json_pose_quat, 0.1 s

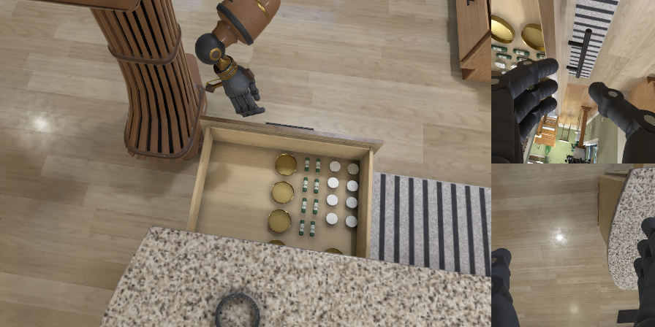R 674 7 678, 0 0 -100, 0 100 0, 126, tips 0 -75 145, 23 74 147, 0 74 147, -23 74 147. L 216 473 185, 11 52 -84, -99 -2 -14, 31, tips 0 25 145, 23 -23 147, 0 -23 147, -23 -24 147. Camera 753 524 1134, -34 -5 -94, -15 99 0
{"right": {"position": [0.674, 0.007, 0.678], "rotation": [0.001, 0.000, -1.000, 0.000], "gripper": 0.126, "thumb": [0.000, -0.075, 0.145], "index": [0.023, 0.074, 0.147], "middle": [0.000, 0.074, 0.147], "ring": [-0.023, 0.074, 0.147]}, "left": {"position": [0.216, 0.473, 0.185], "rotation": [0.237, -0.700, 0.657, 0.146], "gripper": 0.031, "thumb": [0.000, 0.025, 0.145], "index": [0.023, -0.023, 0.147], "middle": [0.000, -0.023, 0.147], "ring": [-0.023, -0.024, 0.147]}}

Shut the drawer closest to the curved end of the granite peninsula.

{"right": {"rotation": [0.000, 0.000, -1.000, 0.000]}, "left": {"position": [0.186, 0.471, 0.160], "rotation": [0.243, -0.669, 0.682, 0.169], "thumb": [0.000, 0.026, 0.145], "index": [0.023, -0.024, 0.147], "middle": [0.000, -0.024, 0.147]}}
